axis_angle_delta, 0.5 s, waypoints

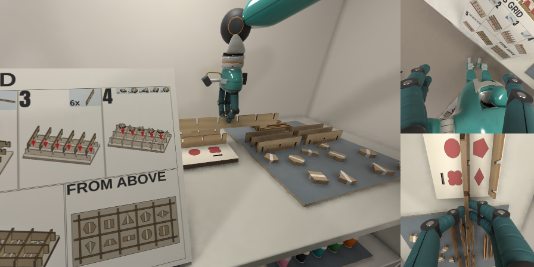R 412 -440 120, 5 -8 -100, 84 -54 8, 0, tips 0 -10 145, 12 7 146, -12 7 146. L 339 154 454, 0 0 -100, 0 -100 0, 126, tips 0 75 145, 12 -74 147, -12 -74 147. Base. Head -46 25. Camera 171 -66 266, 63 -65 -42, -72 -70 0

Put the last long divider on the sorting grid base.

right position: 5.1 17.2 -0.9; rotation: 0.37 0.07 -0.93 1.0; thumb: 0.0 2.2 -1.2; index: 0.0 -1.8 -0.9; middle: 0.0 -1.7 -0.8
left position: 0.0 0.0 0.1; rotation: -0.30 -0.92 -0.25 0.1
head: 0.1 0.0
